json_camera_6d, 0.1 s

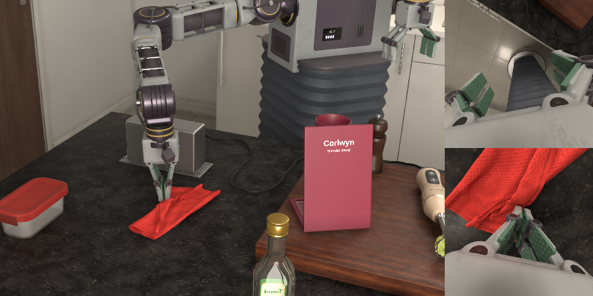R -139 103 1563, 3 91 42, -100 4 -2, 2. L 496 -242 1742, -2 91 42, -92 15 -36, 112. Camera 761, 2 -91 -41
{"right": {"position": [-0.139, 0.103, 1.563], "rotation": [0.031, 0.422, -0.906, -0.999, 0.039, -0.016], "gripper": 0.002}, "left": {"position": [0.496, -0.242, 1.742], "rotation": [0.386, 0.390, -0.836, -0.922, 0.145, -0.359], "gripper": 0.112}}

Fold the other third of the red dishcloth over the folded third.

{"right": {"position": [-0.138, 0.097, 1.560], "rotation": [0.022, 0.424, -0.905, -1.000, 0.024, -0.013], "gripper": 0.000}, "left": {"position": [0.496, -0.242, 1.742], "rotation": [0.386, 0.389, -0.836, -0.922, 0.144, -0.359], "gripper": 0.112}}
